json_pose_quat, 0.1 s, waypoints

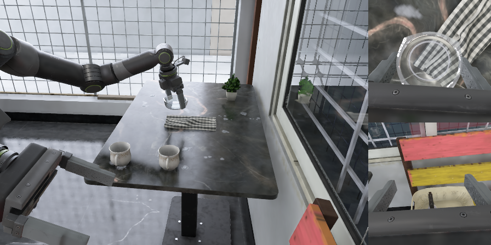R 547 -270 990, 92 0 -38, 0 -100 0, 110. L 589 554 783, 19 14 -97, 57 -82 0, 95. Camera 689 -575 1288, -5 88 -47, 100 6 1
{"right": {"position": [0.547, -0.270, 0.990], "rotation": [0.000, -0.831, 0.002, -0.557], "gripper": 0.110}, "left": {"position": [0.589, 0.554, 0.783], "rotation": [0.036, -0.947, -0.297, -0.114], "gripper": 0.095}}

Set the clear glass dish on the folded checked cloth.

{"right": {"rotation": [0.002, -0.832, 0.003, -0.554]}, "left": {"position": [0.645, 0.524, 0.777], "rotation": [0.034, -0.957, -0.261, -0.118], "gripper": 0.085}}
